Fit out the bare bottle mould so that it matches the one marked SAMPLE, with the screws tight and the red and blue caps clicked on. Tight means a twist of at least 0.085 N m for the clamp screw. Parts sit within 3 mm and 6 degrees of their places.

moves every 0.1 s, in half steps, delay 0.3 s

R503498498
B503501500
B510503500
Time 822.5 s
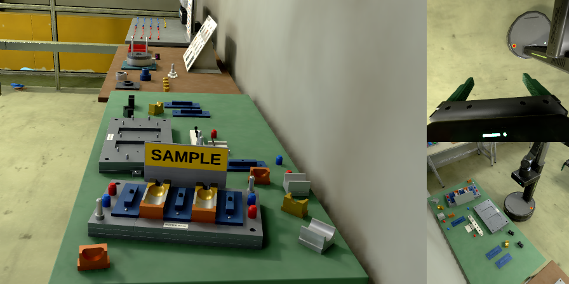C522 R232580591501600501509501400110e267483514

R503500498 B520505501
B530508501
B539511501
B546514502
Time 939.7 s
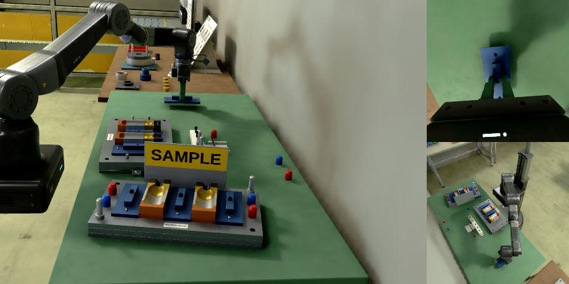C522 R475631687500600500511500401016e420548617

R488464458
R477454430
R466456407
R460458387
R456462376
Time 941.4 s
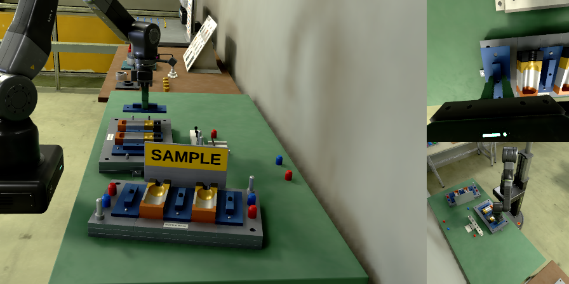C522 R448617610501600501511501401016e401491569

hold
R499494498
hold
R499500498
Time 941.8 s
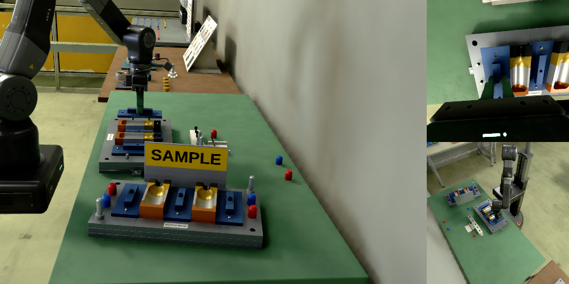C522 R446619604500600500511500401016e400490566

R500506500
R500510500
R499510498
R498510497
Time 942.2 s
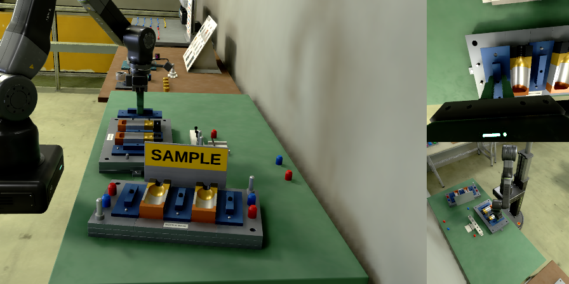C522 R446620604500600501511501401016e400490567

R498508497
R498506497
R498506497
R499508498
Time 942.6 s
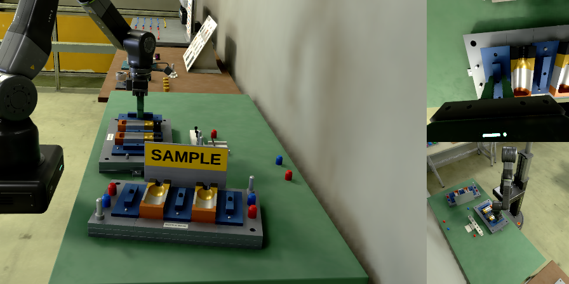C522 R446623604500600501511501401016e402491569

R499510498
R499508498
R497506499
R497502499
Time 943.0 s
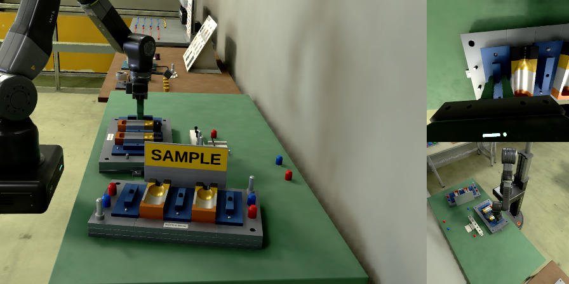C522 R446626604500600500511500401016e403492570

hold
hold
R499500498500500500515
R499500498500500500510
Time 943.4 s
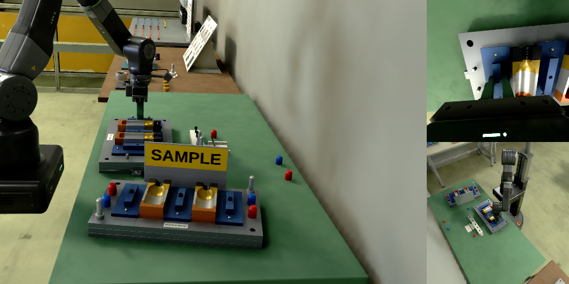C522 R446628604500600500511500401016e404493572

hold
hold
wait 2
R498486497
R498468497
